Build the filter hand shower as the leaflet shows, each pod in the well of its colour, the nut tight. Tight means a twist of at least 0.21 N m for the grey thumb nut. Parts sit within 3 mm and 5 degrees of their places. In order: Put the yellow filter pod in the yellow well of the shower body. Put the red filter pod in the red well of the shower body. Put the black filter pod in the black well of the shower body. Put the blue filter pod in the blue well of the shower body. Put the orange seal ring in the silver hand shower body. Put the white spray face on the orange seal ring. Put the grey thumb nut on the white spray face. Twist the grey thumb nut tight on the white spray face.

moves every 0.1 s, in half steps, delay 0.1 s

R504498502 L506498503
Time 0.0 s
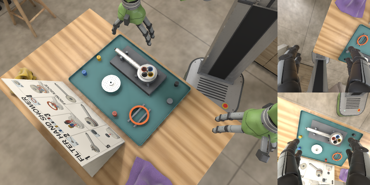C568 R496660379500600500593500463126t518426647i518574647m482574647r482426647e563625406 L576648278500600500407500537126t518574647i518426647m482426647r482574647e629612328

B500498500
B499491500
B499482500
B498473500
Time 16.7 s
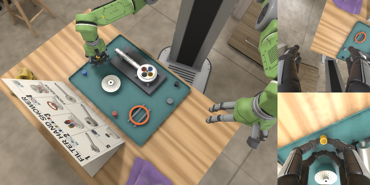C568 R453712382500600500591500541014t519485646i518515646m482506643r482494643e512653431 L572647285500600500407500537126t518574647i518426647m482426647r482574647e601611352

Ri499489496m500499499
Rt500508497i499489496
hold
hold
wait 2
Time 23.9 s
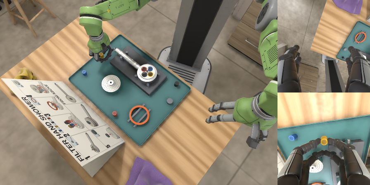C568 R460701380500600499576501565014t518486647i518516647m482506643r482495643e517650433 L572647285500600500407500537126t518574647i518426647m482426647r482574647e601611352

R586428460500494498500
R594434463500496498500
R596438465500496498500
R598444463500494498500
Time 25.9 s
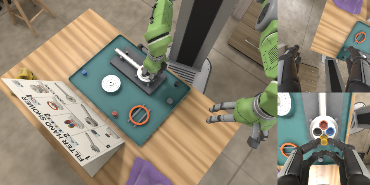C568 R517697353500600500568500573014t518487647i518516647m482506643r482495643e531649428 L572647285500600500407500537126t518574647i518426647m482426647r482574647e601611352

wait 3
R500500502500498500500
R498502504
R497504506
hold
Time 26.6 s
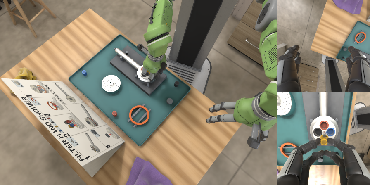C568 R517697353500600500568500574014t518487647i518516647m482506643r482495643e531649428 L572647285500600500407500537126t518574647i518426647m482426647r482574647e601611352

R500504502
R500506502
R502506502
R502506502
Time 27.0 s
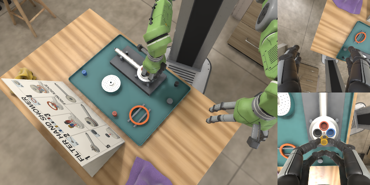C568 R516698354500600500568500573013t518487647i518516647m482506643r482495643e531650429 L572647285500600500407500537126t518574647i518426647m482426647r482574647e601611352

R500508502
R500506502
R500506504
R500506504
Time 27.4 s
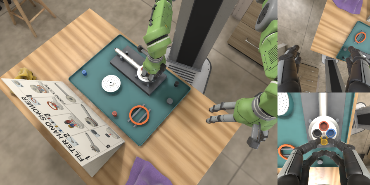C568 R517700354500600500568500573013t518487647i518516647m482506643r482495643e531650429 L572647285500600500407500537126t518574647i518426647m482426647r482574647e601611352

R500506504
hold
hold
hold
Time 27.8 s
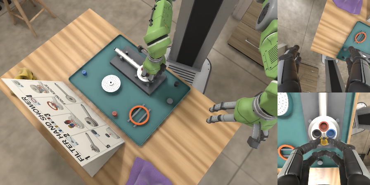C568 R516700354500600500568500573013t518487647i518516647m482506643r482495643e531651429 L572647285500600500407500537126t518574647i518426647m482426647r482574647e601611352

R500500502500500500500
hold
hold
hold
R500498502
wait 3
Rt500515494i500475489m500487494r500513494
R502502500500502500500t500507497i500487495m500494497r500506497
R502504500t500500499i500500501m500499500r500500501
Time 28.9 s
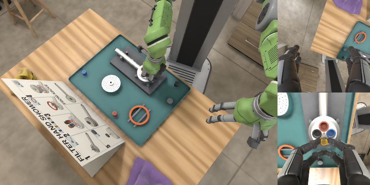C568 R516700354500600500568500573014t518487647i518516647m482506643r482495643e531651429 L572647285500600500407500537126t518574647i518426647m482426647r482574647e601611352

Rt500499500i500501500m500501500r500499500
Rt500498500i500502500m500501500r500498500
Rt500498500i500502499m500502499r500498499
Rt500496501i500503500m500503500r500497500
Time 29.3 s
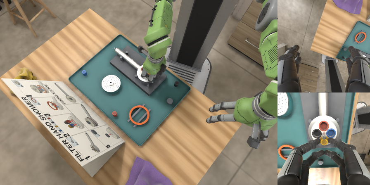C568 R517700353499600500569500573017t519485646i518518647m482508644r482494644e531651429 L572647285500600500407500537126t518574647i518426647m482426647r482574647e601611352

Rt500491501i500506500m500510502r500490502
Rt500490501i500507500m500511503r500488503
Rt500490500m500509502r500489502
R500500502t500492501i500505500r500494501
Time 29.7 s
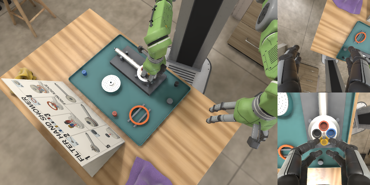C568 R517701353499600500569500573023t519482646i518521646m482516645r482486645e531651429 L572647285500600500407500537126t518574647i518426647m482426647r482574647e601611352

R500484502t499489502i500509501m500505501r500494501
R498464502i500508500
R489440489500492500500t500499500i500502500
R478426476500480500500t500504499i500497500m500502500
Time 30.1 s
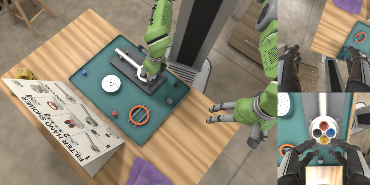C568 R516697353500600500569500573041t518471647i518528647m482522647r482478646e531649429 L572647285500600500407500537126t518574647i518426647m482426647r482574647e601611352

R460438456500468500500i500495500
R443466440500460498500t500503500
R431496427500456500500t500502500
R427520423500454500500
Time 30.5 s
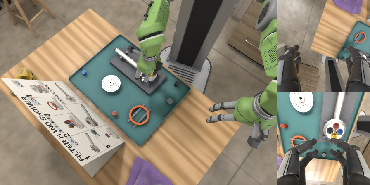C568 R508686345500600500552500586034t518475646i518525646m482524647r482477647e527641418 L572647285500600500407500537126t518574647i518426647m482426647r482574647e601611352

R425538423498454500500
R423548422496456502500
R424554429496456502500
R430558435496456502500
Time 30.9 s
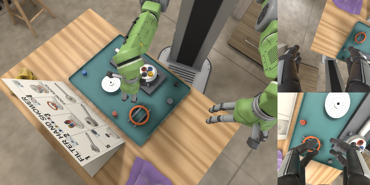C568 R492693328501600502521498598032t518476646i518524646m482524647r482476647e517636400 L572647285500600500407500537126t518574647i518426647m482426647r482574647e601611352

R442554450496462502500
R457546466496468502500
R474534479494480501500
R489522489
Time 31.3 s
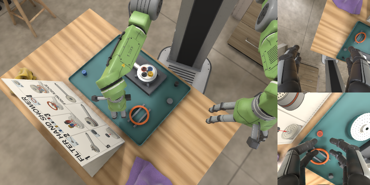C568 R480704317501600502493498600032t518476646i518524646m482524647r482476647e509629387 L572648285500600500407500537126t518574647i518426647m482426647r482574647e601611352

R498512498
R500506500498500502500
hold
R502500502
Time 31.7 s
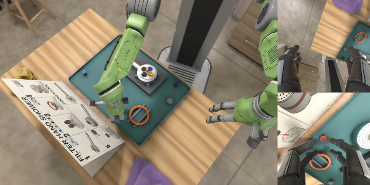C568 R478708315500600500489500599032t518476646i518524646m482524647r482476647e507628385 L572647285500600500407500537126t518574647i518426647m482426647r482574647e601611352

hold
hold
hold
hold
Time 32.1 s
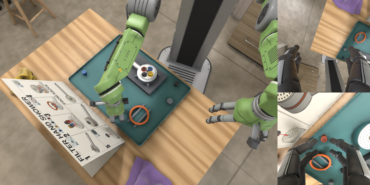C568 R478708314500600500489500599032t518476646i518524646m482524647r482476647e507629385 L572647285500600500407500537126t518574647i518426647m482426647r482574647e601611352

hold
hold
R504496504
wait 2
R502498504
hold
R502502504
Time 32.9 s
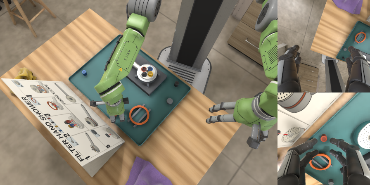C568 R478708314500600500489500599032t518476646i518524646m482524647r482476647e507629385 L572647285500600500407500537126t518574647i518426647m482426647r482574647e601611352

R501510506
R503518506
R503518506
R504514504t500504500i500496500m500495500r500505500
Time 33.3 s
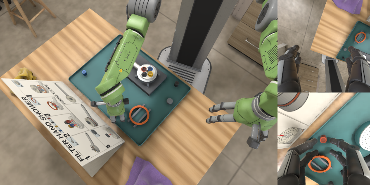C568 R478711315500600500489500599032t518476646i518524646m482524647r482476647e507629385 L572647285500600500407500537126t518574647i518426647m482426647r482574647e601611352

R504508504t500510500i500490500m500490500r500510500
Rt500512500i500489500m500488500r500512500
R502498502t500501499i500497499m500497499r500503499
Rt500505497i500491496m500491496r500509496
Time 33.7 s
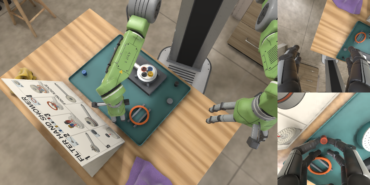C568 R478713315500600500489500599017t518484647i518517647m482516647r482484647e507630385 L572647285500600500407500537126t518574647i518426647m482426647r482574647e601611352

Rt500511495i500482493m500485493r500515493
Rt500516494i500478491m500480491r500520491
Ri500480491
Rt500516494i500479491
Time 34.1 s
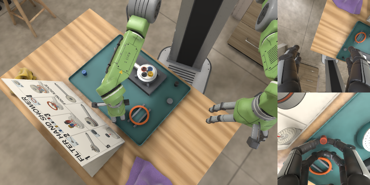C568 R478713315500600500489500599014t518485646i518515646m482506642r482495642e507630384 L572647285500600500407500537126t518574647i518426647m482426647r482574647e601611352

R503492506
R507480513500502500500
R512470519500506500500
R518470526500518500500
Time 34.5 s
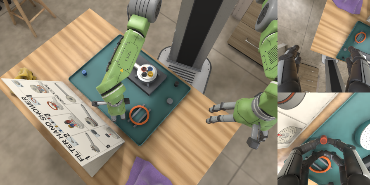C568 R479710316500600500490500600014t518485646i518515646m482506642r482495642e508631386 L572648285500600500407500537126t518574647i518426647m482426647r482574647e601611352

R521472528500534500500
R521478528500550500500
R522480526502566498500
R520480524502580498500
